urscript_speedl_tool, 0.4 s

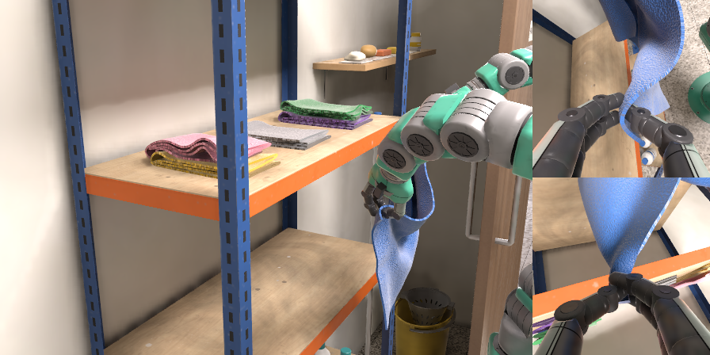R 370 279 1352, -80 60 6, -29 -30 -91, 0, tips 0 0 143, 12 -5 143, -12 6 148. L 233 395 1111, -3 75 67, 67 51 -55, 0, tips 0 8 146, 12 -3 147, -12 -7 148. Camera 1671, 0 28 96, 100 1 0

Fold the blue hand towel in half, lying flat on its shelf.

speedl(in_tool([0.090, -0.094, 0.108, 0.12, 0.27, 1.34]), a=5) # right
rq_move(255) # right
set_thumb([0.000, 0.000, 0.000]) # right
set_index([0.000, 0.000, 0.000]) # right
set_middle([0.000, 0.000, 0.000]) # right
speedl(in_tool([-0.123, -0.020, -0.060, 0.23, -0.56, 0.30]), a=5) # left
rq_move(255) # left
set_thumb([0.000, 0.000, 0.000]) # left
set_index([0.000, 0.000, 0.000]) # left
set_middle([0.000, 0.000, 0.000]) # left
